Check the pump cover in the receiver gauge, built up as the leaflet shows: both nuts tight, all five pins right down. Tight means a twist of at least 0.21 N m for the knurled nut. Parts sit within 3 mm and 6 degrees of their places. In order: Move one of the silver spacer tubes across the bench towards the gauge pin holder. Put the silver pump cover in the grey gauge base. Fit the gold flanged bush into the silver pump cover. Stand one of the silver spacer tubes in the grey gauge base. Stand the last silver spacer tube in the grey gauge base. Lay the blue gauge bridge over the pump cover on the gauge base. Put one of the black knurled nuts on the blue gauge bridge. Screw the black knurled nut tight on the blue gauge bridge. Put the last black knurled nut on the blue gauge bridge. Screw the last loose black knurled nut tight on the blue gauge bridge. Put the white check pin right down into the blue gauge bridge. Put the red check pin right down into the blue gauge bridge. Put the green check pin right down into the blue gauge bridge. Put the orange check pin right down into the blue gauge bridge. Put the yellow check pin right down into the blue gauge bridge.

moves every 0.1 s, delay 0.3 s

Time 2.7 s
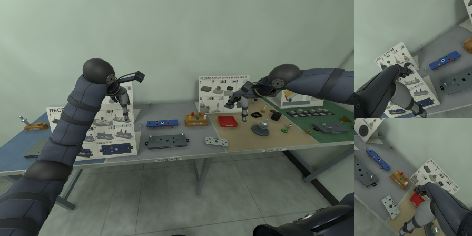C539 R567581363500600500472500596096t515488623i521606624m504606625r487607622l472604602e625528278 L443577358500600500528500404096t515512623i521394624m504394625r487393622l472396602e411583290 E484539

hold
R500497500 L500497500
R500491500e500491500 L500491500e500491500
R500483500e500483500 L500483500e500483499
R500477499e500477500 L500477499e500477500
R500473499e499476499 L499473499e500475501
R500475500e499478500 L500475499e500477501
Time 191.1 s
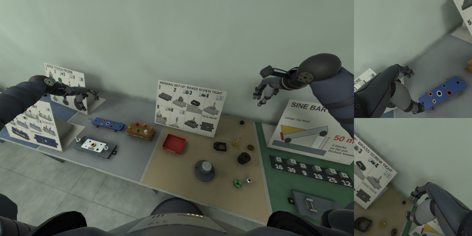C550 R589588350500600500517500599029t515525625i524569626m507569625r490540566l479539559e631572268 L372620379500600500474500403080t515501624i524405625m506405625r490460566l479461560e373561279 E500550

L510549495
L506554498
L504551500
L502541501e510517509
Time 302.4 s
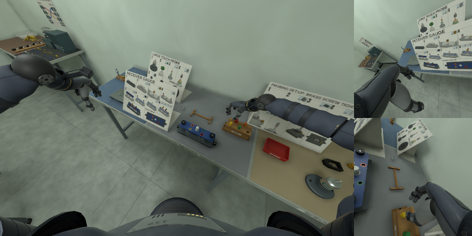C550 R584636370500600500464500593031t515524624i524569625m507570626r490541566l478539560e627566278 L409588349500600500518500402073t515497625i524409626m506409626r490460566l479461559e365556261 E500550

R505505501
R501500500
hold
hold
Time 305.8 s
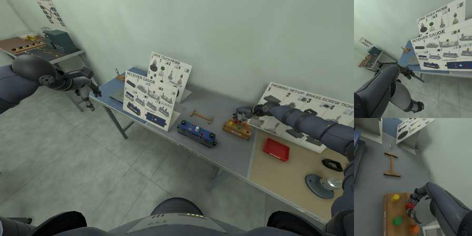C550 R598651373500600499461501592011t515533624i524559625m506558625r490541565l479539559e624572281 L409588348500600500518500402073t515497625i524409626m506409626r490460566l479461559e365556261 E500550

R501477500l500500498
R501464500500498500500r500500497l500500498
R500457499500495500500
R494461497500488500500t501514495i498493497m500493497r500501497l500501498e504487499
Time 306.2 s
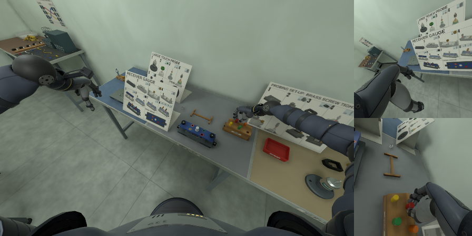C550 R598648373500600499461501592010t515534624i524559625m506558625r490540561l480539556e624572280 L409588348500600500518500402073t515497625i524409626m506409626r490460566l479461559e365556261 E500550

R485474494500478500500t501512496i498494498m500494497l500501498e500492504
R473486490499472500500t501513496i498493498r499501498
R461492487500471500500t502515495i498492497m499493497r499501498l500501498
R454495483500473500500t501513496i499493497
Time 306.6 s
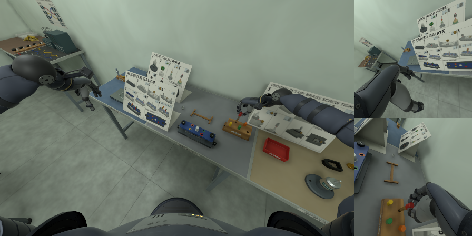C550 R596632373500600500449500586010t515534624i524559625m506558625r491541558l479540553e627566278 L409588349500600500518500402073t515497625i524409626m506409626r490460566l479461559e365556261 E500550

R451496480499476500500t501512496m500494497r500501499l500501499
R451498479499478500500i499494498r500502499
R451499480500479501500t501513496i498493498e492501512
R451500480500479501500t501512496i498494498
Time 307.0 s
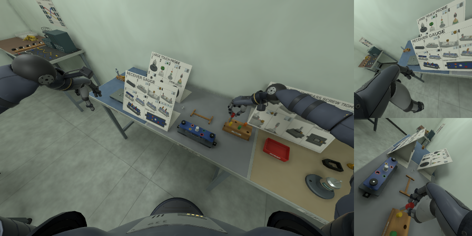C550 R579629366501600500419501558010t515534624i524559625m506558625r490542556l478541551e625566281 L409588348500600500518500402073t515497625i524409626m506409626r490460566l479461559e365556261 E500550

R452499481500479500500t501513496i498493498
R452501481499478500500t501512496
R454504480499476500500
R461508482500475500500
